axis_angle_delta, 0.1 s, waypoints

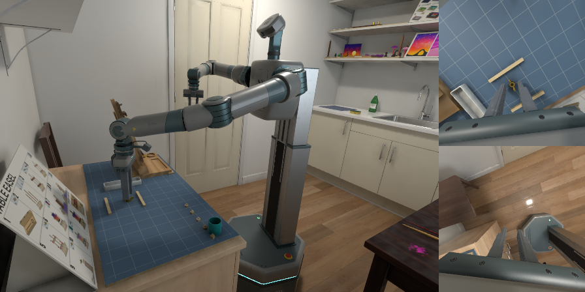R 394 -379 1015, 0 0 -100, -97 26 0, 30. L 786 297 842, 0 0 -100, 20 98 0, 34. Base. Camera 721 1193 1324, -30 -90 -31, -95 30 5

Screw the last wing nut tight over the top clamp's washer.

right position: 0.0 0.0 0.0; rotation: 0.80 0.59 0.14 0.5
left position: 0.0 0.1 -1.9; rotation: 0.22 -0.91 -0.35 0.3
base: 0.0 0.0 0.0
